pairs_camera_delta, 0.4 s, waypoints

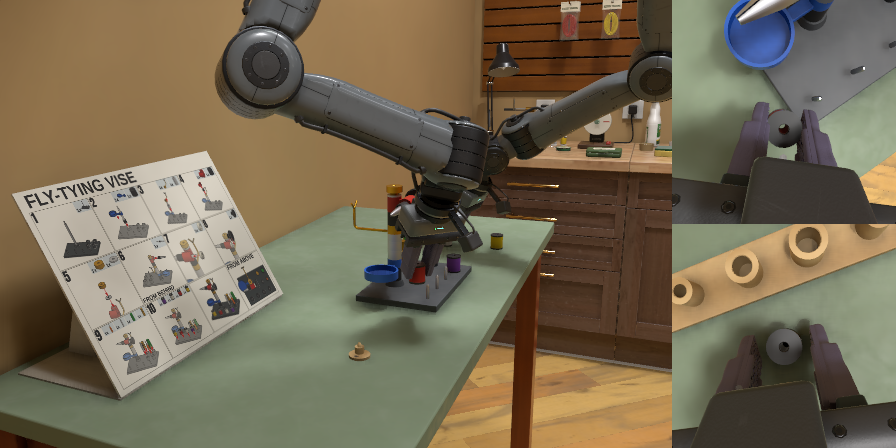R 258 18 1516, -36 80 48, 58 -21 79, 42. L 135 71 1096, -14 75 64, 94 -11 33, 26. Base. Camera 424, -3 -97 -24

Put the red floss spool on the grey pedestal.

R: position x=+0 y=+0 z=+0 | L: position x=+39 y=-21 z=+63 rotation rx=-0.1 ry=-11.9 rz=-3.0 grip=-5 | base forward=+0 left=+0 turn_left=+0.0
